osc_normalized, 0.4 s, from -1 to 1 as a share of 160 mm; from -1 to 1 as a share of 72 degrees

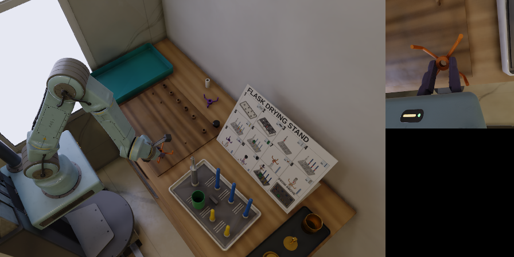R 442 -182 70, 50 1 -86, 1 -100 -1, 25. Base. Camera 246 -743 1145, 29 45 -84, 80 -60 -5

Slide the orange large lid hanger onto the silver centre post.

[0.042, -0.159, 0.247, 0.000, 0.000, 0.079, 0.98, 0.000, 0.000, 0.000]
